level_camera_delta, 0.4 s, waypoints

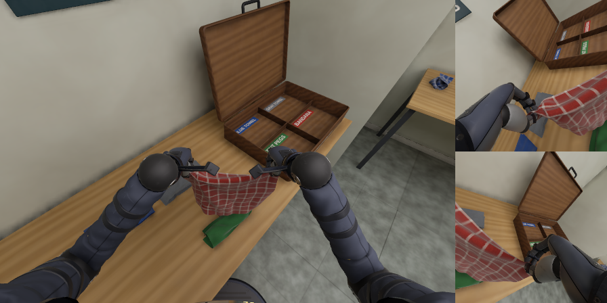R 139 487 327, -1 100 9, -8 -9 99, 0, tips 16 43 123, 23 55 125, 6 54 124, -10 43 56, -22 42 51. L -124 487 323, -1 100 9, 4 9 -100, 0, tips 14 -40 123, 23 -55 125, 7 -54 124, -11 -43 56, -22 -42 51. Base. Head 0 50. Camera 810, 0 77 64, 100 0 0

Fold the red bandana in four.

R499500500500499500500t500507498i499496499m500497499r500500500l501500500 L499500500500499499500t502493498i499505498m500504498r500500500l500500500 B475500499 E500501
